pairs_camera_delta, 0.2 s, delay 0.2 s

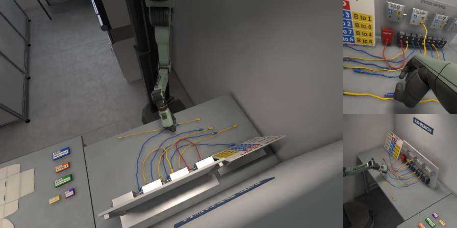R 26 82 1150, 40 40 82, -1 90 -44, 6, tips 22 39 129, 24 74 131, 8 53 90, -13 48 80. Base. Camera 1968, -1 -48 -87

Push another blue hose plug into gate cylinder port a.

position x=+5 y=-10 z=+45 rotation rx=-0.4 ry=-3.6 rz=-7.9 grip=+1 thumb thumb_x=+0 thumb_y=+0 thumb_z=+0 index index_x=+0 index_y=+0 index_z=+0 middle middle_x=+0 middle_y=+0 middle_z=+0 ring ring_x=+0 ring_y=+0 ring_z=-1 | base forward=+0 left=+0 turn_left=+0.0
